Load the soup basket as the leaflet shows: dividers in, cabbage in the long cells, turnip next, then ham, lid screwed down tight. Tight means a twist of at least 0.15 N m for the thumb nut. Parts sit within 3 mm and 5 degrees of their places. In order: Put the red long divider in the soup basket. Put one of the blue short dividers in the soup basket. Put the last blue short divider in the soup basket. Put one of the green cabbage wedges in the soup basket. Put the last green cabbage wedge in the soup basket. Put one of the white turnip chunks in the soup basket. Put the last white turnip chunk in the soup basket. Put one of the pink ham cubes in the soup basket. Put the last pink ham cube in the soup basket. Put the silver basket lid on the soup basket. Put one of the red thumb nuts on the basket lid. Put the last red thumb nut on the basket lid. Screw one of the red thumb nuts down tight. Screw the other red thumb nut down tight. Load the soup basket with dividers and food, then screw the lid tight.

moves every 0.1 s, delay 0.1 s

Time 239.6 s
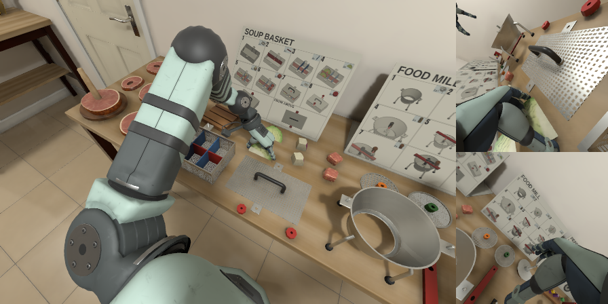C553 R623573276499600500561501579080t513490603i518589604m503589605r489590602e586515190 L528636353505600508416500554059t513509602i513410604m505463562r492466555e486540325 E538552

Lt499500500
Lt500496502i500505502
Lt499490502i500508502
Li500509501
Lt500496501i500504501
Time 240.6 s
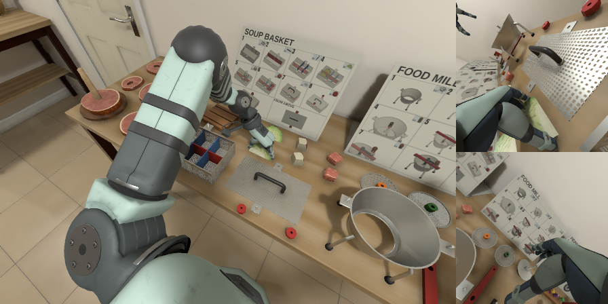C553 R624573276499600500561501579080t513490603i518589604m503589605r489590602e586515190 L528635353505600509416499554052t513505605i512417605m505463560r492466553e486539325 E538552

L498462500r500500498
L495455500t500487502m500500497r500500498
L484458501
L469468503t500494500i500505500m500500498r500500498
L456481506t499510498i499490498m500500499r500500499
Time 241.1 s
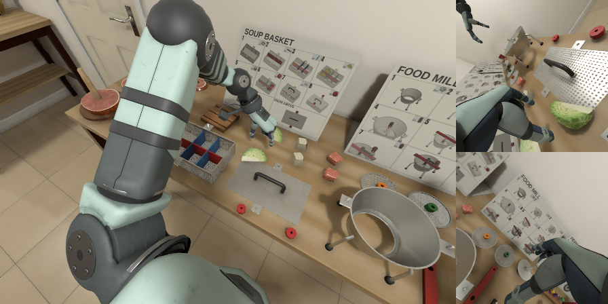C553 R623573276499600500561501579080t513490603i518589604m503589605r489590602e586515190 L525617354505599509416499554036t513494606i513428607m505463556r492466550e480528320 E538552

L512509498t499508498i499492498m500500507r500500506
L532515495t500504498i500496498
Lt500499499
Lt500496500i500504500
Lt500495500i500506500
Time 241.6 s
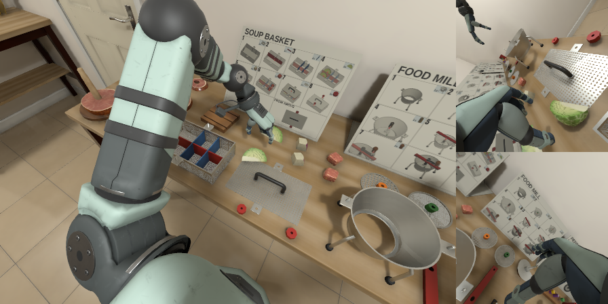C553 R624574276499600500561501579080t513490603i518589604m503589605r489590602e585515190 L524616354504600508416499554043t513499604i513423605m505463562r492466555e479528319 E538552

Lt500495500i500506500
Lt500496500i500505500
Lt500505500i500494500
Lt500509500i500490500
Lt500512500i500487500
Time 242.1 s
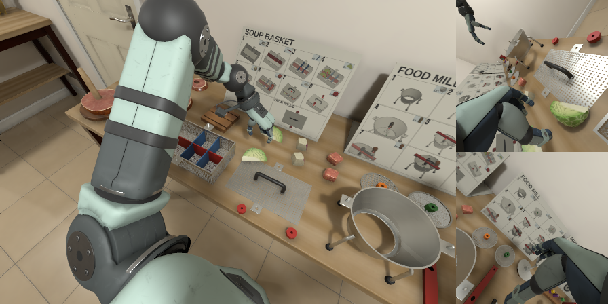C553 R624573276499600500561501579080t513490603i518589604m503589605r489590602e586515190 L524616354505600508416500554036t513494605i513428605m505463562r492466555e480528320 E538552

Lt500511499i500489499
Lt500509498i500493498
Lt500505499
hold
hold
